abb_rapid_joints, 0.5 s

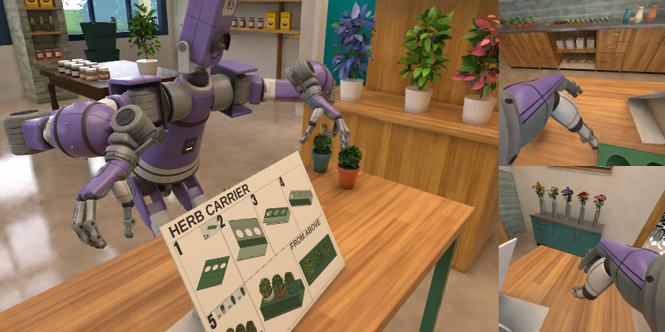R joints 127 86 -86 117 43 -96 118, 495 -493 201, 45 -9 -89, 7 -99 13, 39, tips 15 20 124, 21 74 125, 4 74 125, -13 75 121. L joints 112 56 -59 131 63 -94 106, 496 139 220, 16 -42 -89, -88 -47 7, 96, tips 15 10 124, 24 -103 125, 6 -104 126, -10 -40 66. Torso joints 360. Base. Camera 1073 -724 588, -65 64 -40, 70 71 1
T_ROB_R: MoveAbsJ [127.4,85.6,-86.4,117.5,43.5,-96.1,118.5], vmax, fine, tool0;
T_ROB_R: g_MoveTo 39.2;
T_ROB_R: Set_thumb [15.1,19.7,124.2];
T_ROB_R: Set_index [21.4,73.9,125.5];
T_ROB_R: Set_middle [3.8,73.9,125.4];
T_ROB_R: Set_ring [-12.9,74.6,121.3];
T_ROB_L: MoveAbsJ [112.3,55.7,-59.2,131.1,63.0,-94.1,105.7], vmax, fine, tool0;
T_ROB_L: g_MoveTo 96.0;
T_ROB_L: Set_thumb [15.3,10.0,123.7];
T_ROB_L: Set_index [23.9,-103.2,124.7];
T_ROB_L: Set_middle [6.3,-103.6,125.5];
T_ROB_L: Set_ring [-9.9,-40.1,65.6];
Set_torso [360.1];
Set_base [0.0,0.0,0.0];

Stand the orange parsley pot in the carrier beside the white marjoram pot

T_ROB_R: g_MoveTo 39.4;
T_ROB_R: Set_thumb [15.5,20.0,124.8];
T_ROB_R: Set_index [21.4,74.6,125.5];
T_ROB_R: Set_middle [3.7,73.3,125.8];
T_ROB_L: MoveAbsJ [105.7,75.2,-54.9,133.3,64.1,-88.5,101.3], vmax, fine, tool0;
T_ROB_L: Set_thumb [15.3,10.0,124.1];
T_ROB_L: Set_index [23.8,-102.8,125.0];
T_ROB_L: Set_middle [6.3,-103.8,125.5];
T_ROB_L: Set_ring [-9.5,-40.3,64.9];
